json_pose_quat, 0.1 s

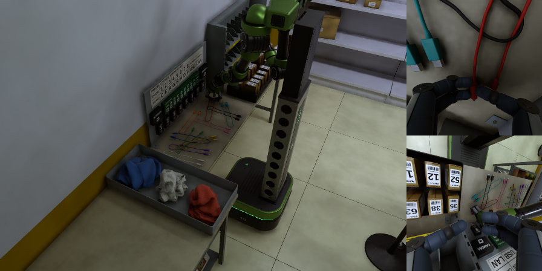R 301 -323 314, 10 47 -88, -24 87 43, 22, tips 0 -20 130, 12 19 130, -12 19 130. L 471 -150 8, 2 -13 -99, 91 42 -4, 4, tips 0 10 127, 12 -11 130, -12 -10 131. Base. Camera -429 1687 1490, 35 -66 -67, -88 -48 1
{"right": {"position": [0.301, -0.323, 0.314], "rotation": [0.076, -0.107, 0.964, 0.233], "gripper": 0.022, "thumb": [0.000, -0.020, 0.130], "index": [0.012, 0.019, 0.130], "middle": [-0.012, 0.019, 0.130]}, "left": {"position": [0.471, -0.150, 0.008], "rotation": [0.042, 0.537, 0.841, -0.048], "gripper": 0.004, "thumb": [0.000, 0.010, 0.127], "index": [0.012, -0.011, 0.130], "middle": [-0.012, -0.010, 0.131]}, "base": [0.000, 0.000, 0.000]}

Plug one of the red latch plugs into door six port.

{"right": {"thumb": [0.000, -0.021, 0.130]}, "left": {"position": [0.470, -0.149, 0.011], "gripper": 0.000, "thumb": [0.000, 0.002, 0.122], "index": [0.012, -0.003, 0.126], "middle": [-0.012, -0.002, 0.126]}}
